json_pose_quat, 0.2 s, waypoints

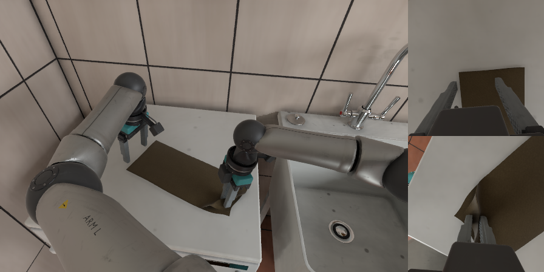R 354 194 16, -7 13 -99, 91 42 -1, 12. L 450 476 62, 6 17 -98, 94 -34 -1, 66. Camera 30 215 553, 72 10 -69, 14 -99 1
{"right": {"position": [0.354, 0.194, 0.016], "rotation": [0.065, -0.537, -0.840, -0.036], "gripper": 0.012}, "left": {"position": [0.450, 0.476, 0.062], "rotation": [0.054, -0.815, -0.572, -0.072], "gripper": 0.066}}

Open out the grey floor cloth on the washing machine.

{"right": {"position": [0.355, 0.194, 0.016], "rotation": [0.064, -0.536, -0.841, -0.037], "gripper": 0.005}, "left": {"position": [0.454, 0.469, 0.039], "rotation": [0.052, -0.816, -0.571, -0.068]}}
